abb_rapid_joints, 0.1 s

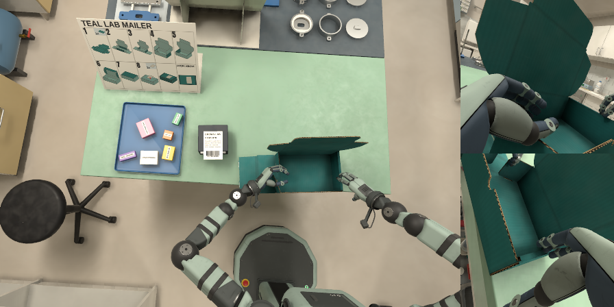R joints 143 29 22 122 8 6 -47, 481 -128 942, 6 3 -100, 79 60 7, 81, tips 12 -11 103, 18 88 105, 3 90 104, -11 90 102. L joints 69 61 74 103 -29 -17 -37, 508 109 937, -1 -98 -17, -96 6 -29, 18, tips 17 -26 104, 17 -56 105, 4 -57 105, -9 -57 102. Torso joints 689. Base. Camera 404 334 1964, 18 0 -98, 6 -100 1
T_ROB_R: MoveAbsJ [143.3,28.9,22.3,122.5,8.4,5.7,-47.2], vmax, fine, tool0;
T_ROB_R: g_MoveTo 80.6;
T_ROB_R: Set_thumb [12.2,-10.6,103.1];
T_ROB_R: Set_index [17.7,88.0,104.6];
T_ROB_R: Set_middle [3.3,90.4,103.8];
T_ROB_R: Set_ring [-10.8,90.0,102.4];
T_ROB_L: MoveAbsJ [68.8,60.8,73.7,102.5,-29.3,-16.8,-36.8], vmax, fine, tool0;
T_ROB_L: g_MoveTo 18.2;
T_ROB_L: Set_thumb [16.7,-25.9,103.8];
T_ROB_L: Set_index [17.3,-56.5,104.7];
T_ROB_L: Set_middle [3.7,-56.8,104.7];
T_ROB_L: Set_ring [-9.0,-56.9,101.6];
Set_torso [688.6];
Set_base [0.0,0.0,0.0];

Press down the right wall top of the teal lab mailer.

T_ROB_R: MoveAbsJ [145.8,27.9,22.9,121.3,10.2,0.8,-44.9], vmax, fine, tool0;
T_ROB_R: Set_thumb [12.2,-10.4,103.5];
T_ROB_R: Set_index [17.6,89.0,104.2];
T_ROB_R: Set_middle [3.3,89.5,105.1];
T_ROB_R: Set_ring [-10.7,90.0,102.4];
T_ROB_L: MoveAbsJ [67.9,60.3,73.6,101.8,-29.8,-16.8,-36.4], vmax, fine, tool0;
T_ROB_L: g_MoveTo 21.3;
T_ROB_L: Set_thumb [12.7,-22.6,104.1];
T_ROB_L: Set_index [17.2,-56.5,104.7];
T_ROB_L: Set_middle [3.7,-56.9,104.6];
T_ROB_L: Set_ring [-10.5,-57.6,101.8];
Set_torso [687.4];
Set_base [0.1,0.1,0.0];
